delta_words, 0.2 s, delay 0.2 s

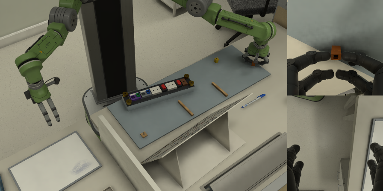R -420 1037 868, 0 100 0, 60 0 -80, 126, tips 18 -74 147, 18 74 147, -18 74 147, -18 -74 147. L 533 1102 1230, 13 94 32, -93 1 36, 16, tips 19 17 131, 18 -15 131, -18 -9 130, -18 9 130. Base. Camera 1129, -1 74 67, 100 2 0

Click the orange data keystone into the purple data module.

R right 0 tipaway 0i500500500m500500500r500500500 L right 0 close 7t500496500i500502500m500504500r500496500 B500500500
